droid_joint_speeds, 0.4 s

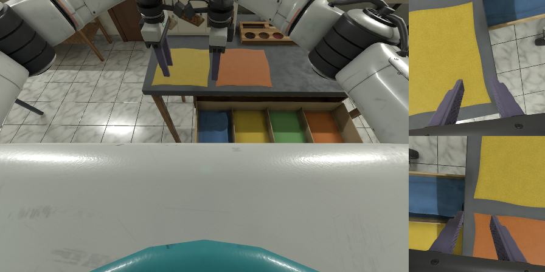R joints 84 4 -79 50 78 -95 -40, 584 -42 875, 0 0 -100, 100 -8 0, 52. L joints 87 17 -85 54 85 -92 -58, 602 146 876, 0 0 -100, -100 8 0, 51. Torso joints 317. Base. Head 0 66. Camera 129 0 1263, 41 0 -91, 0 -100 0

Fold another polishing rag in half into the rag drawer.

[0.00, 0.01, 0.00, 0.01, 0.00, 0.00, 0.00, 0.59, 0.00, 0.01, 0.00, 0.02, 0.00, 0.00, 0.01, 0.60, 0.000, 0.149, 0.004, 0.122, 0.00, 0.00]
